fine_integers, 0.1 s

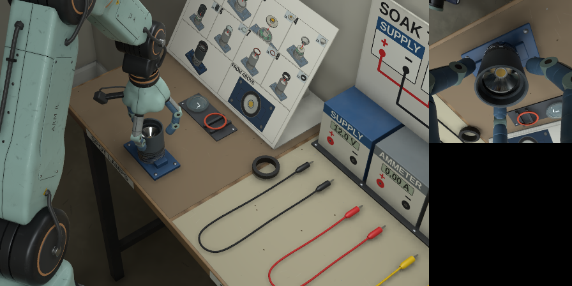R 412 -94 81, 0 0 -100, 99 -17 0, 67, tips 0 -41 146, 36 21 147, -36 20 147. Base. Camera -595 -373 1169, 67 9 -73, 14 -99 0
41220,-9393,8139,24031,20220,-53,6675,0,-4083,14610,3573,2116,14693,-3643,2042,14696,0,0,0

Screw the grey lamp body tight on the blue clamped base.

41313,-9353,8139,18642,25265,-48,6639,0,-4064,14614,3560,2113,14699,-3629,2039,14703,-17,15,-2
